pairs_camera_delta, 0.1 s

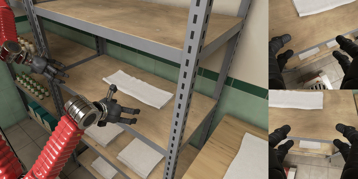R -39 79 729, 44 8 89, 84 31 -44, 90, tips 18 -53 147, 18 53 147, -18 53 147, -18 -53 147. L -357 -80 952, 70 33 64, 42 53 -74, 89, tips 18 53 147, 18 -52 147, -18 -52 147, -18 52 147. Camera 1580, 0 -82 -58

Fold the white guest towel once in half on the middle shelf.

R: position x=-2 y=+2 z=-2 rotation rx=+0.0 ry=-0.4 rz=+0.0 grip=+1 thumb thumb_x=+0 thumb_y=+0 thumb_z=+0 index index_x=+0 index_y=+0 index_z=+0 middle middle_x=+0 middle_y=+0 middle_z=+0 ring ring_x=+0 ring_y=+0 ring_z=+0 | L: position x=-3 y=+0 z=-2 rotation rx=-0.5 ry=+0.4 rz=+0.8 grip=+1 thumb thumb_x=+0 thumb_y=+0 thumb_z=+0 index index_x=+0 index_y=+0 index_z=+0 middle middle_x=+0 middle_y=+0 middle_z=+0 ring ring_x=+0 ring_y=+0 ring_z=+0
